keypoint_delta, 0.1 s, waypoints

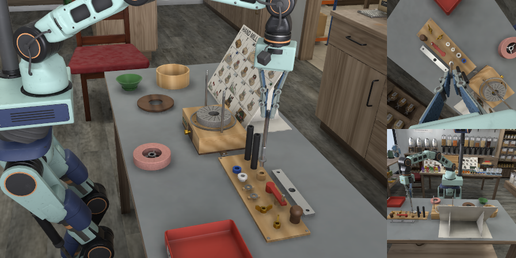R 207 490 982, 0 100 0, -97 0 25, 9. Base. Camera 1521, 1 49 87, 100 -2 0

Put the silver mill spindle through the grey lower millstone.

R488486502494500504511500499 B500500500
